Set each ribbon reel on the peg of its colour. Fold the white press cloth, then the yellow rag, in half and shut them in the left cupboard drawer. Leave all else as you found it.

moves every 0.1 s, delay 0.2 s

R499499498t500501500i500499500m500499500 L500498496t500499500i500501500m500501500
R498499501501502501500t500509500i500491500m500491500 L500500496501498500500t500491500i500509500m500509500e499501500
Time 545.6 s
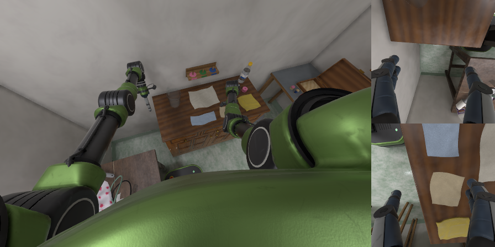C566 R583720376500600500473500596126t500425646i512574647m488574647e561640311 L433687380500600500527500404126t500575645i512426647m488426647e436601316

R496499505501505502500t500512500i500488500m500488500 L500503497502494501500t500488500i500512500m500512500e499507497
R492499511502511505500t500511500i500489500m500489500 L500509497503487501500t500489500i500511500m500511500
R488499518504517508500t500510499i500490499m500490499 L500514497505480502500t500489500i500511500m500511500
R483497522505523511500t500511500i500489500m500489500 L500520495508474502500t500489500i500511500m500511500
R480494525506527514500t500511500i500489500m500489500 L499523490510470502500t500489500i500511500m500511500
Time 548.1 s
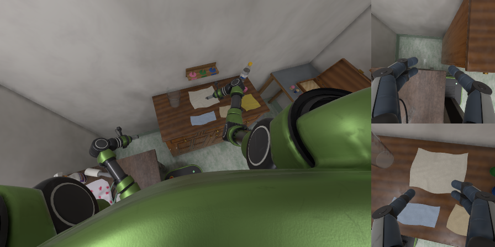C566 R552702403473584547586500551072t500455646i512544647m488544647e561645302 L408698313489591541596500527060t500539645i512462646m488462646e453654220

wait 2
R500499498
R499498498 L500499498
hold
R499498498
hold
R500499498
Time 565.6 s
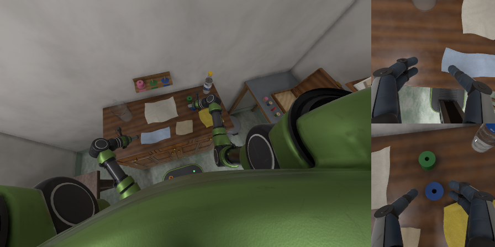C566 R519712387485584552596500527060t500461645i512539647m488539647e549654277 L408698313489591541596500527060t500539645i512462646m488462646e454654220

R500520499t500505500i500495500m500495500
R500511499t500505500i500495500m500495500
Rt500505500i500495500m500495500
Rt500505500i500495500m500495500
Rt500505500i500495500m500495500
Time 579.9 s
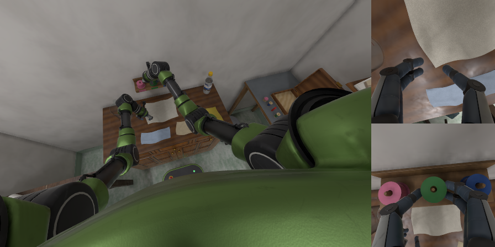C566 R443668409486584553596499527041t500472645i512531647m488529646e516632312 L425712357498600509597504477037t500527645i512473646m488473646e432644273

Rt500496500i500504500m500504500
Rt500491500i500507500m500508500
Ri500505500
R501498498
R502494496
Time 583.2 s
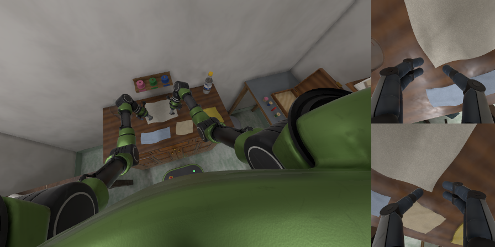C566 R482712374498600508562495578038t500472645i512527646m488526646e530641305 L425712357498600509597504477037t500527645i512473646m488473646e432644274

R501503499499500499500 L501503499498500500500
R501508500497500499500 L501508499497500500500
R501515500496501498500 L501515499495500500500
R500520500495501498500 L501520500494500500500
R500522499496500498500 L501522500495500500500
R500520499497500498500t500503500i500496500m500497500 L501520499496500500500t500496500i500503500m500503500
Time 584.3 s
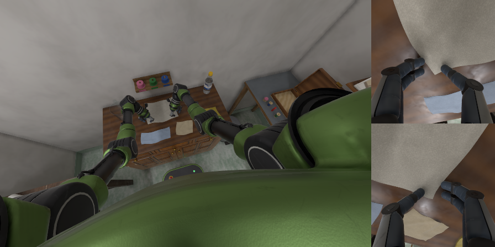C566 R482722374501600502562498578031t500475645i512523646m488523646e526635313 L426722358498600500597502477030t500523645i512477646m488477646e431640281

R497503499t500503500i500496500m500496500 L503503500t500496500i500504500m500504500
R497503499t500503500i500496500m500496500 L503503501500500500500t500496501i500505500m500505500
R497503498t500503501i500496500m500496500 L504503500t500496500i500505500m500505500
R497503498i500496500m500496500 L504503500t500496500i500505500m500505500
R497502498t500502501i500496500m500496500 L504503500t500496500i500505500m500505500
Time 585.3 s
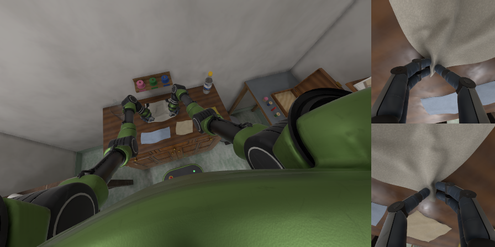C566 R479722374501600502562498578008t500486645i512512646m488512646e524634315 L428722359498600500597502477004t500510645i512489646m488489647e431639283

R499502498t500503501i500496500m500496500 L502502500t500496501i500504500m500505500
R500499499t500503501i500496500m500495500 L501499499t500496500i500505500m500506500
R501494499501500501500t500503501i500496501m500495500 L501495499501500500500t500501500i500506500m500506500
R501487499502500501500t500504500i500496500m500495500 L500487499502500500500t500500499m500507499
R501480498503500502500t500505500i500495500m500495500 L501480498504500500500t500494497i500505497m500506497
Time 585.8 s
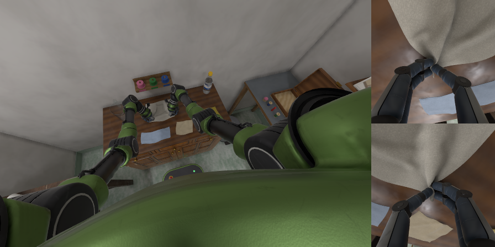C566 R478722374501600502562498578000t500492645i512506646m488506647e524635314 L429722359498600500597502477000t500506646i512493648m488493648e432640282

R501478497503500502500t500506500i500495500 L501478497t500482492i500511494m500512493
R501481496t500506497i500495498m500495497 L501481497503500500500t500474486i500518490m500519489
R501488498t500517491i500487493m500485493 Lt500472483i500521488m500522487
R501494499t500526484i500479488m500478488
Rt500529482i500477487m500475487 L500498500m500521488
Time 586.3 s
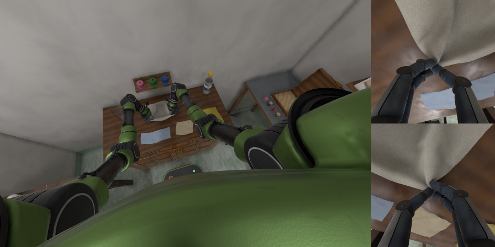C566 R478715373499600505562497578000t500493647i512504648m488505648e527639308 L429715358498600504597503477000t500506645i512495647m488496647e433643277

Rm500476487
hold
hold
hold
hold
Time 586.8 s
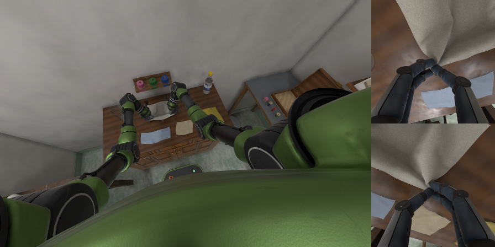C566 R478714373499600505562497578000t500493646i512503647m488504647e527639307 L429714358498600505597503477000t500505645i512495647m488496647e433643276

hold
hold
R501493498503500501500 L501493497503500501500
R501484495506500502500 L502484495506500502500
R503471490510500503500 L503471490510500503500
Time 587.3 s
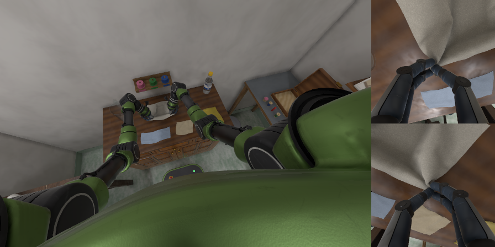C566 R478714373499600505562497578000t500494646i512503647m488504647e528640307 L429714358498600505597503477000t500505645i512495647m488496647e433643276

R505460484514500504500 L505460485514500504500
R507454477516500505500 L507453477516500505500
R509452470517500505500 L509451470517500505500
R512453463517500505500i500478488 L511453464517500505500
R513456460516500505500 L512456460516500505500
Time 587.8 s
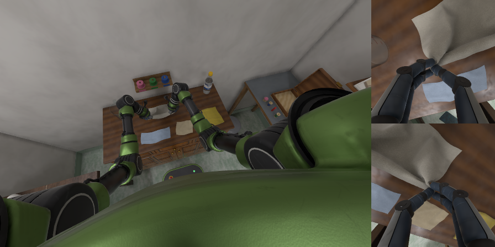C566 R480700367493597523563486576000t500494646i512503647m488504647e534649291 L431699353493597523597512478000t500505645i512495647m488496647e437651259

R512461462514500504500 L512462462514500504500
R510469470512500504500 L509469469512500504500
R504482486508500503500 L505482485508500503500
R499495502505500501500 L499494503i500520489
R494507518501500500500 L495506519501500500500
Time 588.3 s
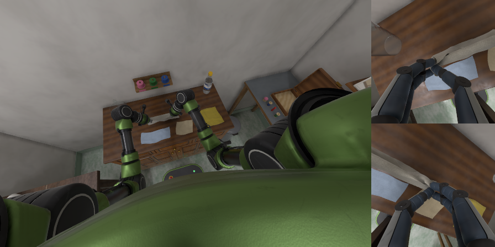C566 R483685356488590541564475573000t500494646i512503647m488504647e543654274 L434685341488590541596522481000t500505645i512495647m488496647e442655241

R491514529498500499500 L491514530498500499500
R490519535496500499500 L490519534496500498500
R490521536495500498500 L489521536495500498500
R490521535494500498500 L490522534494500498500
R491521532494500498500 L490521532494500499500
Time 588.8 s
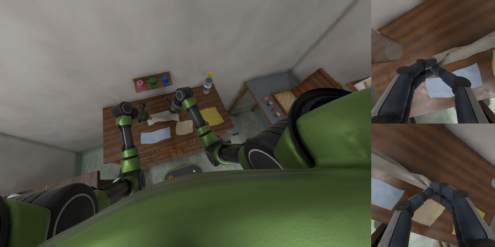C566 R480691366489591539564476573000t500494646i512503647m488504647e539652282 L432690351489592539596520481000t500505645i512495647m488496647e440653250

R493517526495500499500 L492517526495500499500
R495513519 L494512519
R497507511 L497507511
hold
R500500500500500500500
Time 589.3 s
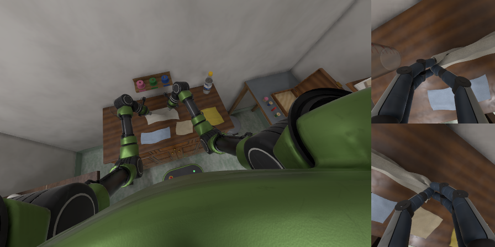C566 R477698376490594533563480575000t500494646i512503647m488504647e534648293 L429697361490594533596517480000t500505645i512495647m488496647e437650262

hold
hold
hold
hold
hold
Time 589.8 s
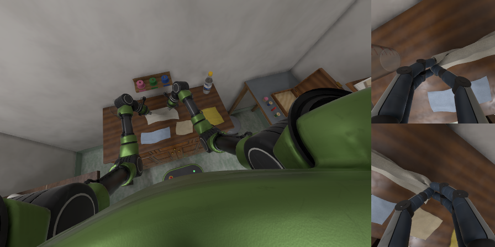C566 R477698376490594533563480575000t500494646i512503647m488504647e533648294 L428698362490594533596517480000t500505645i512495647m488496647e437650263

hold
R501502500 L500502502499500500500
R501505501499500500500 L499505507
R501511504498500499500 L497511515498500499500
R500516507497500499500 L496516521497500499500
R500520509496500499500 L495520523497500499500
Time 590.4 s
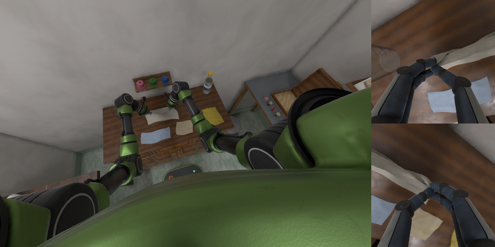C566 R477699377490594533563480575000t500494646i512503647m488504647e533647295 L428699363490594532596517480000t500505645i512495647m488496647e436649266

R499522509496500499500 L496522519496500499500
R501521502495500498500 L498521509495500498500
R503519493493500498500 L501519496493500498500
R506517482491500497500 L505517484491500497500
R508516475489500497500 L507516476489500497500
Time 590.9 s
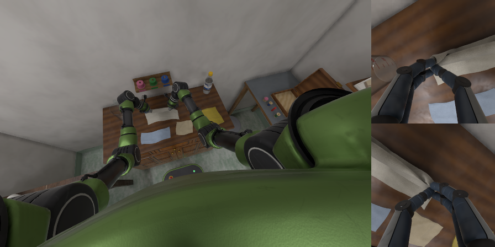C566 R477707379492596527563484576000t500494646i512503647m488504647e531644300 L427707370492596526597514479000t500505645i512495647m488496647e434644275

R508518474488500497500 L508518474488500496500
R507520476488500497500 L507520476488500496500
R505522481489500497500 L506521481489500497500
R504521487491500497500 L504520486491500497500
R503517491493500497500 L503517491493500498500
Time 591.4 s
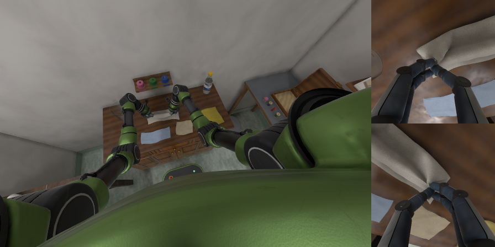C566 R480715371496599512562493578000t500494646i512503647m488504647e530644301 L429715362497599512597506477000t500505645i512495647m488496647e433643276

R502512494495500498500 L502512494495500499500
L501507496
R501503498 L501503497
hold
hold
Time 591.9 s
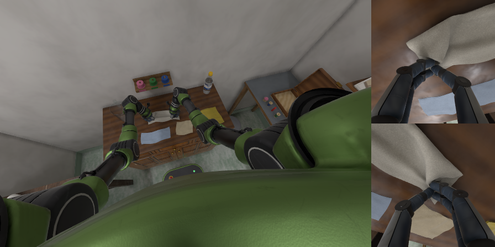C566 R481721367499600504562498578000t500494646i512503647m488504647e529642303 L430721358499600503597502477000t500505645i512495647m488496647e433641279

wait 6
Rt500524485i500482489m500480489 Lt500478486i500517490m500518490
Rt500508494i500496496m500495496 Lt500494495i500503496m500503496
Rt500489499i500513499m500513499 Lt500512499i500488499m500487499
Rt500483500i500515500m500515500 Lt500518501i500485500m500486500
Rt500480501i500521501m500521500 Lt500521502i500481501m500480501
